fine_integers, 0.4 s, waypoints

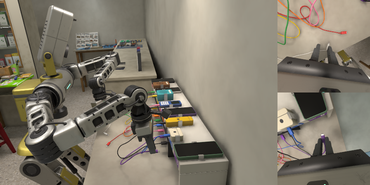R 471 -405 163, 22 -4 -97, -18 -98 0, 11. L 287 -15 82, 19 -17 -97, -68 -73 -1, 25. Base. Camera 393 -988 610, 7 93 -37, 99 -10 -6
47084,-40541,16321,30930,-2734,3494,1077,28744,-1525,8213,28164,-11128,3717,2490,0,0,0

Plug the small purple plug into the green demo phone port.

51325,-41213,15696,31148,-862,3617,0,26959,-3090,5130,27648,-12011,3673,2490,1,1,-9
